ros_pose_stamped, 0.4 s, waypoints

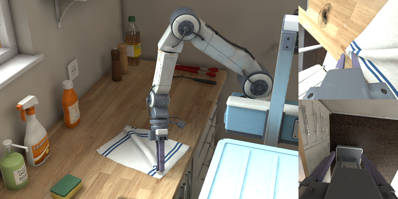R 607 54 1109, 0 0 -100, 0 -100 0, 80. L 41 455 938, -49 -19 -85, 68 52 -51, 18. Camera -1005 106 1850, 81 30 -50, 34 -94 -2
right_pose: {position: {x: 0.6065, y: 0.0539, z: 1.1091}, orientation: {x: 1.000, y: 0.000, z: 0.000, w: 0.000}}
right_gripper: {position: 0.0800}
left_pose: {position: {x: 0.0407, y: 0.4553, z: 0.9383}, orientation: {x: -0.445, y: -0.852, z: 0.206, w: 0.181}}
left_gripper: {position: 0.0185}

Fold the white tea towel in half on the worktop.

right_pose: {position: {x: 0.6065, y: 0.0539, z: 1.1092}, orientation: {x: 1.000, y: 0.000, z: 0.000, w: 0.000}}
left_pose: {position: {x: 0.0944, y: 0.4744, z: 0.9807}, orientation: {x: -0.541, y: -0.808, z: 0.176, w: 0.156}}
left_gripper: {position: 0.0215}
